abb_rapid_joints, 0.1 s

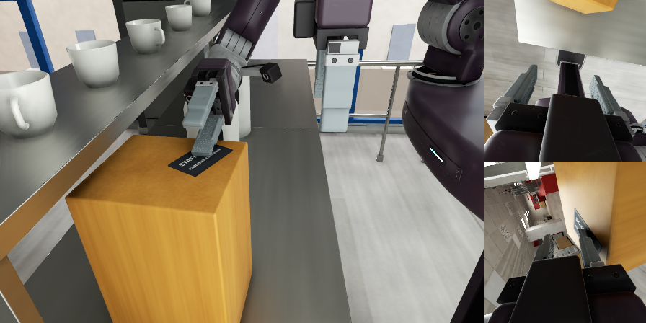R joints -13 38 18 91 -85 -65 124, 495 116 336, 9 95 -31, -3 -31 -95, 45. L joints -12 0 -2 129 0 53 12, 323 135 392, 0 0 -100, 0 -100 0, 94. Torso joints 893. Camera 376 530 546, 12 -85 -52, -99 -12 -4
T_ROB_R: MoveAbsJ [-12.7,38.3,18.1,91.1,-84.8,-65.2,124.2], vmax, fine, tool0;
T_ROB_R: g_MoveTo 45.4;
T_ROB_L: MoveAbsJ [-11.6,0.1,-2.0,128.5,0.0,53.3,11.6], vmax, fine, tool0;
T_ROB_L: g_MoveTo 94.0;
Set_torso [893.4];

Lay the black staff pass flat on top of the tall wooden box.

T_ROB_R: MoveAbsJ [-14.4,38.5,17.9,90.6,-83.5,-64.2,124.7], vmax, fine, tool0;
T_ROB_R: g_MoveTo 46.3;
T_ROB_L: MoveAbsJ [-11.5,0.2,-2.0,128.5,0.0,53.4,11.5], vmax, fine, tool0;
